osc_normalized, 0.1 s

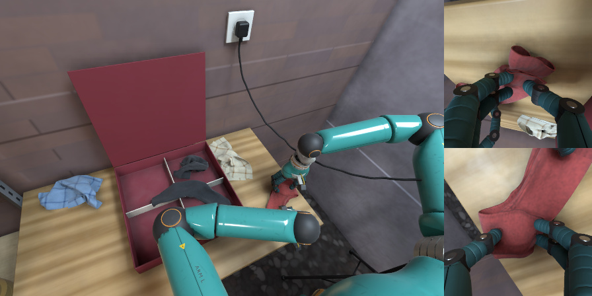R 476 -163 766, 1 2 -100, 35 94 2, 42, tips 0 -30 145, 12 29 146, -12 29 147. L 396 -67 762, 43 -25 -87, 18 97 -19, 12, tips 0 15 146, 12 -14 147, -12 -14 146. Base. Camera 224 278 1447, 56 -34 -75, -43 -90 8

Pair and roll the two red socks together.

[-0.002, -0.008, 0.000, 0.007, -0.003, 0.000, 0.47, 0.000, 0.017, -0.006, 0.000, -0.011, -0.003, 0.000, -0.011, -0.003, 0.000, 0.000, 0.000, 0.000, 0.000, 0.000, 0.77, 0.000, 0.000, 0.000, 0.000, 0.000, 0.000, 0.000, 0.000, 0.000, 0.000, 0.000, 0.000]
